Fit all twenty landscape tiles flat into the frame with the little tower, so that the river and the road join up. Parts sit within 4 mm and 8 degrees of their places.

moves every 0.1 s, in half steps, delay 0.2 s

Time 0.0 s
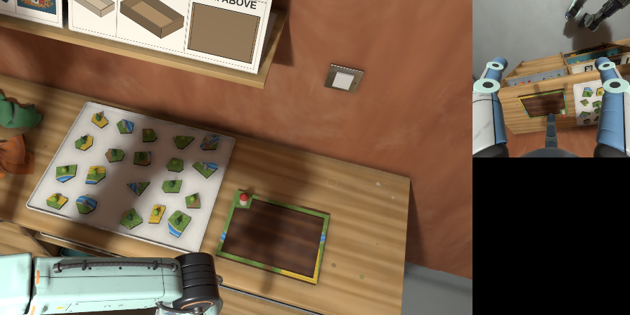C559 R494731292500600500448500585142t500418647i571541647m429541647e415635278

hold
B501500503
B504499512
B507499524
B511499536
B515499546
B518498556
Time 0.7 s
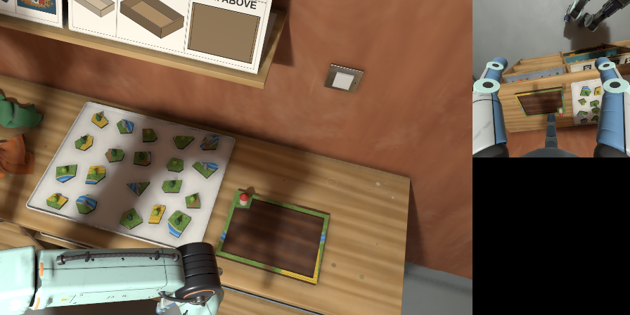C559 R495731300501600500442500581142t500418647i571541647m429541647e417635281

B520498564
B522498570
B523498573
B524498576
B524498577
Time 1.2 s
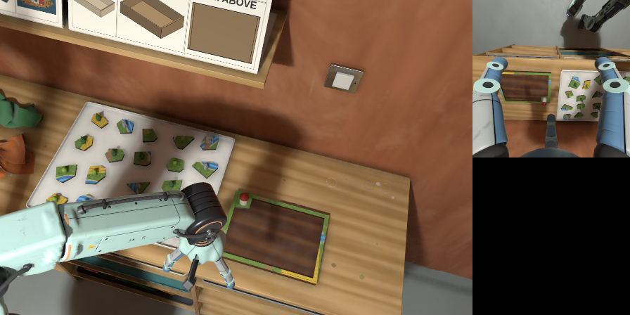C559 R495731329501600500424500565142t500418647i571541647m429541647e424635292

B524498577
B522499573
B521499568
B519498561
B516498552
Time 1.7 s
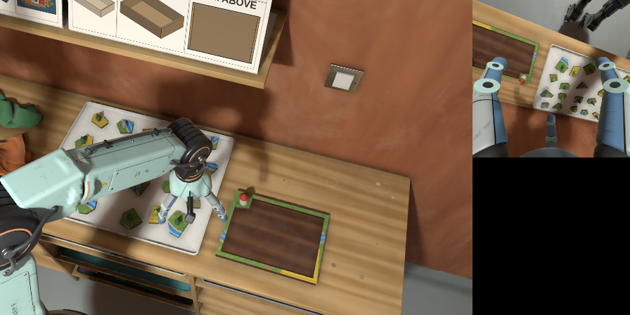C559 R486731362501600500409501541142t500418647i571541647m429541647e428635306

B513499543
B510499533
B507499521
hold
hold
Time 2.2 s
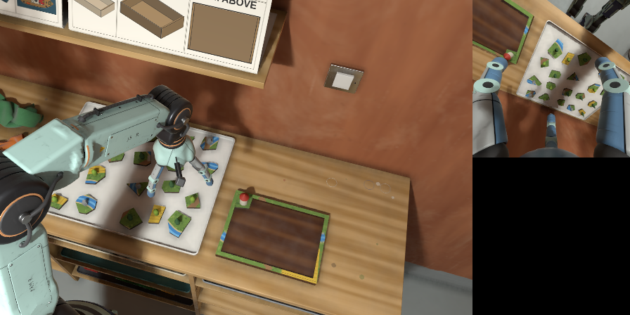C559 R477731378501600500404501527142t500418647i571541647m429541647e428635313

hold
hold
hold
hold
R500502500
